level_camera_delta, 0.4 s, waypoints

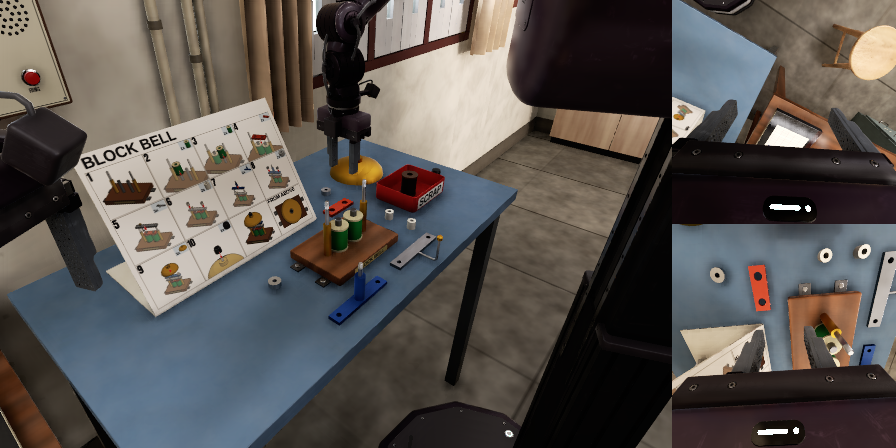R 15 413 856, 0 100 0, 76 0 -65, 47. L -220 224 205, 0 100 0, -29 0 -96, 110. Base. Camera 1382, 0 56 83, 100 0 0

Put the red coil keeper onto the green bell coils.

R492597555500500500500 L500500500 B500500500
